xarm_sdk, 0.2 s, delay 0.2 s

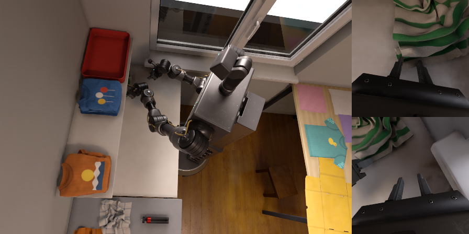R 520 -216 79, 47 6 -88, 12 -99 0, 36. L 602 -37 19, 52 0 -86, 0 -100 0, 36. Base. Camera 172 513 1434, 2 -36 -93, -89 -42 14
right.set_servo_cartesian([519.9, -215.6, 79.3, 179.9, -28.0, 7.1])
right.set_gripper_position(281)
left.set_servo_cartesian([601.9, -37.4, 19.0, -179.8, -31.1, 0.0])
left.set_gripper_position(280)
base.move(0.0, 0.0, 0.0)

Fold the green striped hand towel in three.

right.set_servo_cartesian([520.1, -215.7, 79.2, 179.9, -28.0, 7.1])
left.set_servo_cartesian([602.9, -38.8, 15.4, -180.2, -31.0, 0.2])
left.set_gripper_position(203)
base.move(0.1, 0.0, 0.0)
